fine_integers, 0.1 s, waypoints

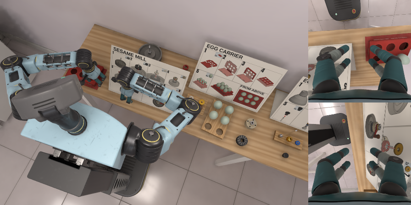R 336 -40 144, 0 0 -100, 99 -14 0, 47, tips 18 -31 131, 19 32 131, -19 32 131, -19 -32 131. L 357 167 146, 0 0 -100, 14 99 0, 46, tips 19 31 131, 19 -32 132, -19 -31 131, -19 31 131. Base. Camera -25 -288 1235, 31 10 -95, 32 -95 0
33595,-4023,14359,-23680,-20634,-54,4668,1843,-3132,13100,1857,3156,13111,-1857,3188,13117,-1857,-3187,13095,35706,16669,14641,-2208,-31332,-43,4632,1884,3096,13126,1857,-3156,13152,-1857,-3127,13109,-1857,3116,13089,0,0,0

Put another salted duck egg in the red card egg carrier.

33631,-3913,14345,-23675,-20631,-100,4666,1843,-3115,13098,1857,3213,13114,-1857,3161,13115,-1857,-3209,13096,35666,16719,14621,-1984,-31323,-97,4616,1884,3089,13128,1857,-3146,13157,-1857,-3092,13105,-1857,3093,13089,-631,-9390,43
